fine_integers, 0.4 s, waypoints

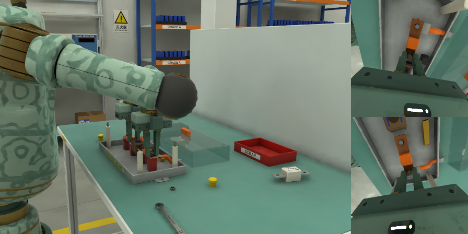R 406 -120 66, 0 0 -100, 100 -1 0, 17. L 407 37 66, 0 0 -100, 100 -1 0, 17. Base. Camera 23 -1006 392, 45 86 -22, 89 -46 0
40573,-12028,6574,22316,22108,-47,1707,40738,3701,6602,22279,22131,-57,1708,0,0,0

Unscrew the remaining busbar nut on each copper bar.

40573,-12028,7974,28255,13751,-53,2607,40738,3701,8002,28207,13773,88,2708,7,36,-2
